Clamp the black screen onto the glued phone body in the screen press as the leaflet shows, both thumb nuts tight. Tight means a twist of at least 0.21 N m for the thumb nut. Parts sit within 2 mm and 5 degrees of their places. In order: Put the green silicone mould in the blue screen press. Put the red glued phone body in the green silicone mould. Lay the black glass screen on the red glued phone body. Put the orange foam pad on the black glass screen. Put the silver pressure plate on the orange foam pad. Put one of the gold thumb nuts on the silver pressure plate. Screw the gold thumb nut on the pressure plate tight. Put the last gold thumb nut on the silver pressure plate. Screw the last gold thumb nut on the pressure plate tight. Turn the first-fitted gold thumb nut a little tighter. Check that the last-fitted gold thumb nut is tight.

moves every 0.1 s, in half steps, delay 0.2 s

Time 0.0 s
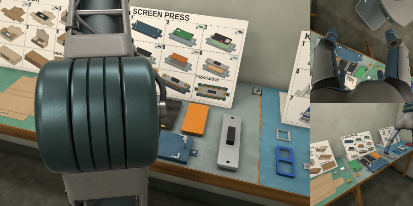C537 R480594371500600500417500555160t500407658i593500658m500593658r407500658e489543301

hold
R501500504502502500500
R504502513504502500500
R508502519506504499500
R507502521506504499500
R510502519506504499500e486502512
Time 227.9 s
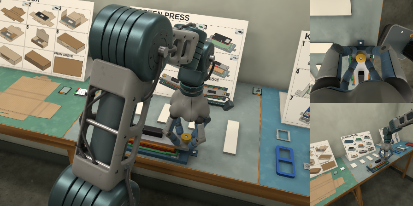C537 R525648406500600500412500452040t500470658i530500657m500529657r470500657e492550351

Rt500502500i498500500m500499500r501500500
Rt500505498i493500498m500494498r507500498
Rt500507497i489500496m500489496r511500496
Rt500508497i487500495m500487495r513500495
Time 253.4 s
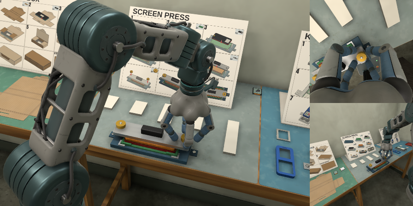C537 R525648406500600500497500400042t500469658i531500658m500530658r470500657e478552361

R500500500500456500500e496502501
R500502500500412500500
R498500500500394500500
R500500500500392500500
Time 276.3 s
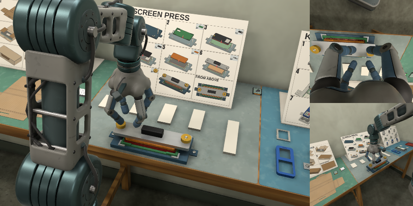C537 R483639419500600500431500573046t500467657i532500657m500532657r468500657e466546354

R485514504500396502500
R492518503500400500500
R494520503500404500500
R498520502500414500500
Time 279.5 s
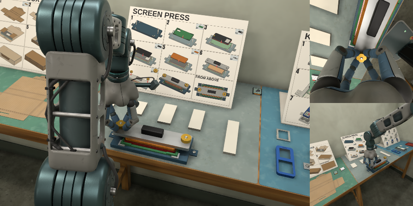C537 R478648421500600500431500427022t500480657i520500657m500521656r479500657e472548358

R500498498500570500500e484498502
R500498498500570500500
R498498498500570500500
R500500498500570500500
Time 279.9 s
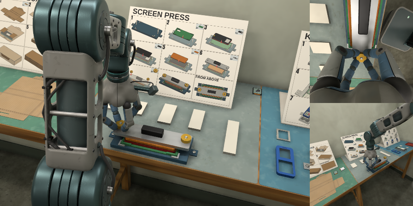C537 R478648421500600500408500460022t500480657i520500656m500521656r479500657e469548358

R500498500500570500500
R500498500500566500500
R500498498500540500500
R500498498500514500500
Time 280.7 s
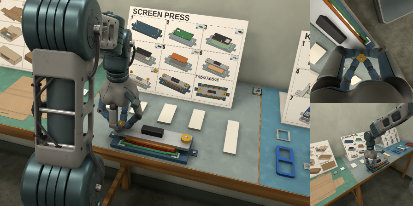C537 R478648420500600501403500523022t500480657i520500656m500521656r479500657e467548358

R500498500500560500500
R500498500500570500500
R500498500500570500500
R500496500500570500500
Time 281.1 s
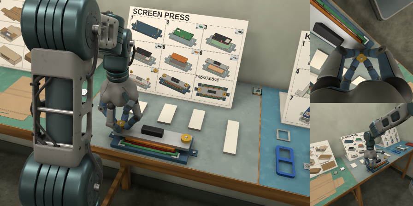C537 R478648420500600500413500549022t500480657i520500656m500521656r479500657e466548359

R500496500500570500500
R502498500500570500500
R502498500500566500500
R502496500500542500500
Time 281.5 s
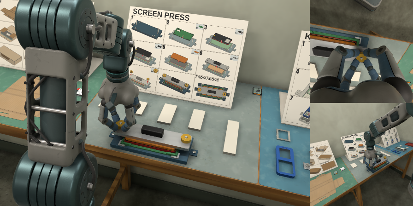C537 R477648420500600500448500586022t500480657i520500656m500521656r479500657e464548359

R502496500500516500500
hold
hold
R502498500500524500500
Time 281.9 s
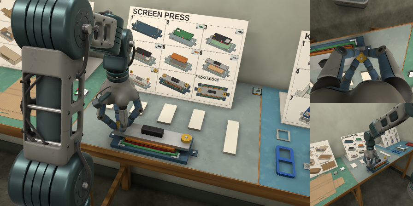C537 R477648420500600500471500596022t500480657i520500656m500521656r479500657e463548360

R502498500500550500500
R502498500500560500500
R502498500500560500500
R502496500500560500500
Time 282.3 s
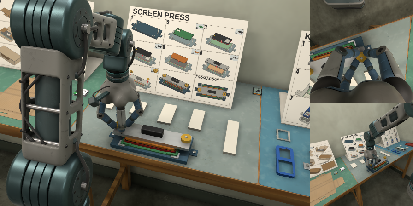C537 R477649421500600500493500600022t500480657i520500656m500521656r479500656e462548360

R500496500500560498500
R502498500500560498500
R502498500502556500500
R502498500502536500500
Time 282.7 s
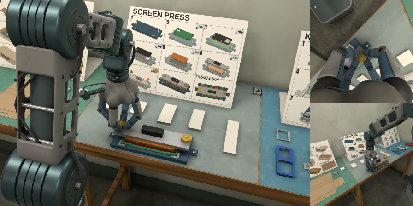C537 R477649421500600499536500593022t500480657i520500656m500521656r480500656e460548360

R502498500500514500500
hold
hold
Ri483499491r516499492
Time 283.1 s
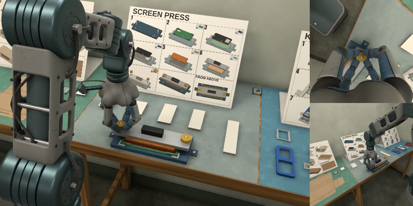C537 R478648421500600500554500584022t500480657i521500657m500521656r480500656e460548360

Ri483499491r516499492
R502498500500504500500i483499491r516499492
Ri483499491r516499492
Ri483499491r516499492
Ri483499491r516499492
Ri483499491r516499492
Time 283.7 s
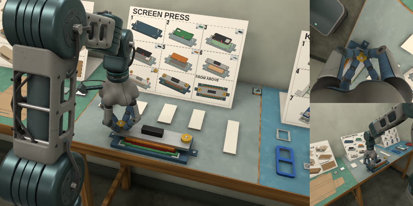C537 R478648421500600500554500584023t500480657i521500657m500522656r479500656e460548360

Ri483499491r516499492
Ri483499491r516499492
Ri483499491r515499492
Rt500509496i486499493m500487494r513499494
Rt500504499i494499498m500495498r506499498
Rt500499500i501500500m500501500r499500500
Rt500497500i503500500m500503500r497500500
Rt500496500i504500500m500504500r495500500
Rt500490499i509500499m500510500r490500500
Rt500490500i510500500m500508501
Rt500493500i506500500
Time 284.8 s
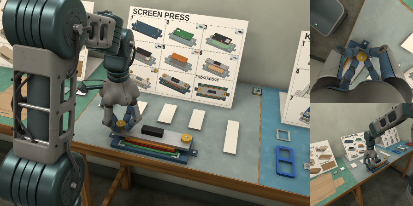C537 R478648421500600500555500583033t500474657i527500657m500526657r474500657e460548360

Rr497500501
hold
Rm500501500
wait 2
R500486500500494500500
R500472498500488500500
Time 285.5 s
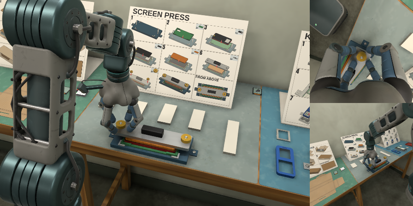C537 R478648421500600500555500584046t500467657i533500657m500532657r468500658e460548360

R500470498500484500500
R504474499500480500500
R512478498500478500500
R521480493500476500500
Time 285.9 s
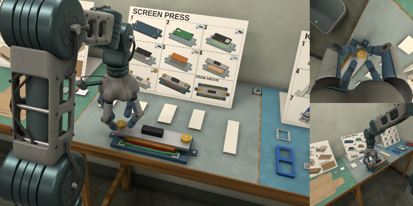C537 R478643420500600500547500588046t500467657i533500657m500532657r468500658e460547358

R532486490500476500500
R542492485500476500500
R557496481500476500500
R567496478500478500500
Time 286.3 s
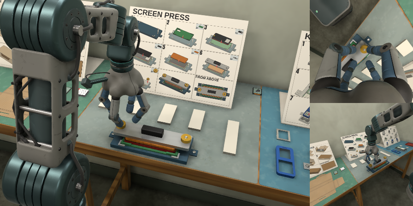C537 R484639418500600500528500596046t500467657i533500657m500532657r468500658e463546355

R571498479500478500500
R571500479500476500500
R571500477498476500500
R575500477498476500500
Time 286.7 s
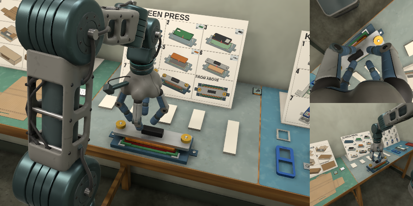C537 R497639414500600500513500599046t500467657i533500657m500532657r468500658e471546353

R577502477500476500500
R577504477500476498500
R565506482500476498500
R550508486500476500500
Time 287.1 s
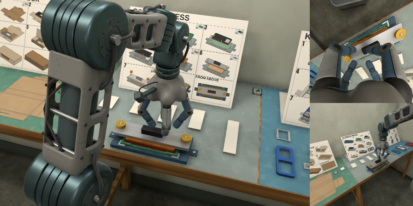C537 R514639409499600500495500600046t500467657i533500657m500532657r468500658e480547352

R533514490500478500500
R521518495500478498500
R508522497500478498500
R504524499500480500500
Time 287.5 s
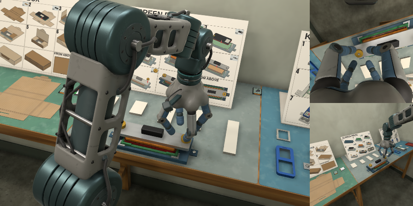C537 R524642406500600500475500597046t500467657i533500657m500532657r468500658e485549353

R502524500500484500500
R502520502500486500500
R500514500
R502508500
